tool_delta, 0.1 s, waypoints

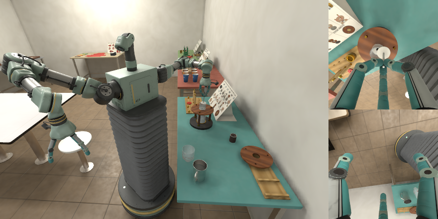R -433 491 514, 0 100 0, 71 0 71, 142, tips 0 -82 147, 71 41 147, -71 41 147. L 308 560 1174, 0 100 0, -9 0 -100, 2, tips 0 10 146, 8 -4 146, -8 -4 146. Base. Camera 867, -2 50 86, 100 4 0

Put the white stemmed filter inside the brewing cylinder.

R500500500499500500500m500500500 L500471506501500500498t500494498i493503496m506504496 B500500500
